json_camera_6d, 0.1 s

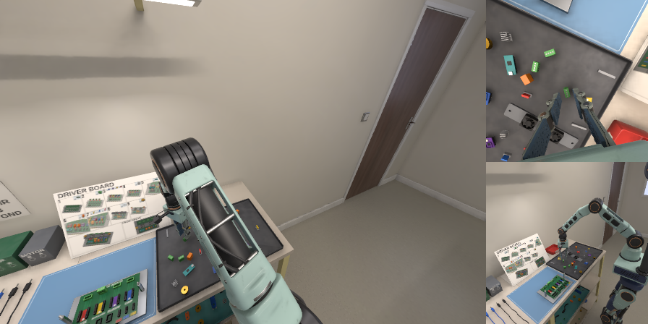R -282 337 771, 0 86 51, -89 -23 39, 30. Base. Camera 742, 0 -86 -51
{"arm": {"position": [-0.282, 0.337, 0.771], "rotation": [-0.449, 0.457, -0.768, -0.893, -0.227, 0.388], "gripper": 0.030}, "base": [0.000, 0.000, 0.000]}

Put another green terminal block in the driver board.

{"arm": {"position": [-0.281, 0.352, 0.779], "rotation": [-0.467, 0.452, -0.760, -0.884, -0.235, 0.404], "gripper": 0.030}, "base": [0.000, 0.000, 0.000]}
